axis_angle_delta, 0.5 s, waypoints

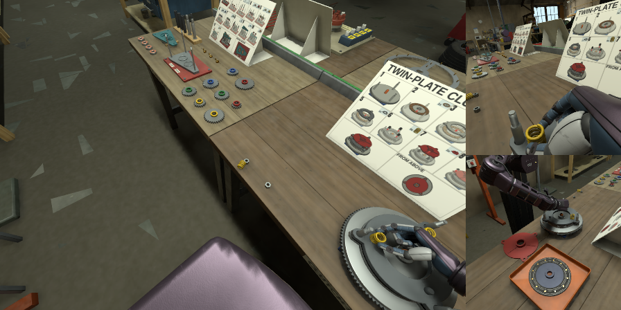R 429 -102 951, -40 65 -65, 82 57 6, 9, tips 13 25 105, 13 56 105, 6 37 54, -8 35 48, -18 34 44. Base. Head 50 55. Camera 97 53 1431, 37 44 -82, 77 -64 0

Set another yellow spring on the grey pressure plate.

position: -0.1 0.0 -0.4; gripper: 0.0; thumb: 0.1 0.6 -0.1; index: 0.1 -0.7 -0.2; middle: 0.0 0.0 0.0; ring: 0.0 0.0 0.0; little: 0.0 -0.1 0.0
base: 0.0 0.0 0.0
